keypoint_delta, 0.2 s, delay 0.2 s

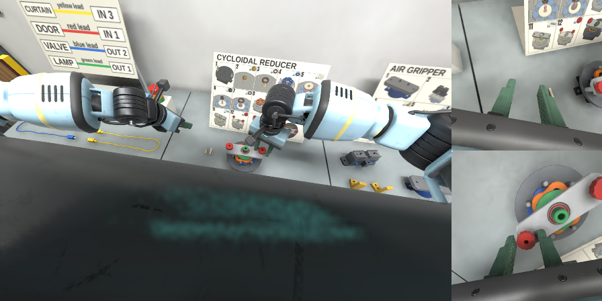R 129 478 308, 0 100 0, -83 0 56, 34. L -148 435 395, 38 79 48, 78 0 -62, 35. Base. Camera 1429, 0 84 54, 100 0 0

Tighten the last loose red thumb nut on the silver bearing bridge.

R501500500506500545491500455 L500500500
